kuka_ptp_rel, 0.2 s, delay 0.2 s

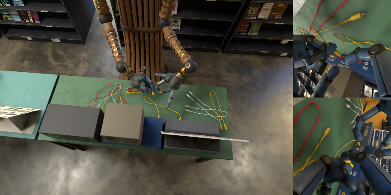R joints -25 -10 0 93 54 -45 -13, 519 137 886, 36 79 -49, 86 -8 50, 0, tips 0 16 154, 10 -1 178, 0 -24 111, -11 -1 179. L joints 57 -11 -30 105 41 -94 -98, 529 197 917, 32 -65 -69, -14 69 -71, 25, tips 0 23 163, 146 0 157, 0 -22 163, -146 0 157. Torso joints 588. Base. Camera 1105 189 2061, -41 -7 -91, -10 99 -3

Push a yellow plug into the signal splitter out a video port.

R: PTP_REL {A1 0.18, A2 0.65, A3 -2.46, A4 2.22, A5 -13.65, A6 -1.80, A7 10.61}
L: PTP_REL {A1 -1.19, A2 3.39, A3 -1.02, A4 -1.56, A5 -0.07, A6 -4.11, A7 1.23}
L: GRIP(25.5)
